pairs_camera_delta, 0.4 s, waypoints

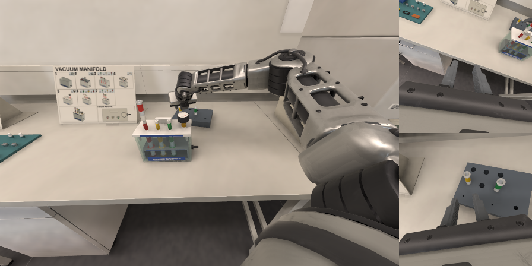R -92 -130 648, -23 16 96, 95 -20 26, 30. L -401 86 109, -14 4 99, 98 -10 14, 32. Base. Head -35 36. Camera 393, 0 -81 -59

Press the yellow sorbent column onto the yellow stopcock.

R: position x=-1 y=-3 z=+56 rotation rx=-0.4 ry=-0.8 rz=-0.5 | L: position x=+0 y=+0 z=+0 | base forward=+0 left=+0 turn_left=+0.0
